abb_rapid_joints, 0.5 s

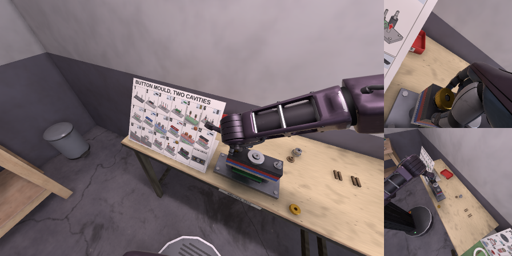R joints 117 7 -124 115 -109 73 -50, 459 18 148, 0 0 -100, 94 -33 0, 27, tips 12 12 105, 13 67 105, 6 36 62, -8 33 55, -18 33 50. Torso joints 678. Base. Camera 124 33 560, 63 30 -72, 43 -90 0
MoveAbsJ [117.4,7.1,-124.0,115.2,-109.0,73.2,-49.8], vmax, fine, tool0;
g_MoveTo 27.3;
Set_thumb [12.4,11.6,104.6];
Set_index [12.8,66.6,105.4];
Set_middle [5.7,36.4,61.8];
Set_ring [-8.0,33.4,55.2];
Set_little [-17.7,32.8,49.9];
Set_torso [677.8];
Set_base [0.0,0.0,0.0];

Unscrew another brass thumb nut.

MoveAbsJ [118.2,-2.6,-125.8,102.3,-88.1,81.3,-32.3], vmax, fine, tool0;
g_MoveTo 27.1;
Set_thumb [12.6,12.0,104.5];
Set_index [12.8,67.0,105.4];
Set_middle [5.7,36.5,61.3];
Set_ring [-8.1,33.7,54.8];
Set_little [-17.6,32.5,49.5];
Set_base [-0.2,-0.1,0.0];
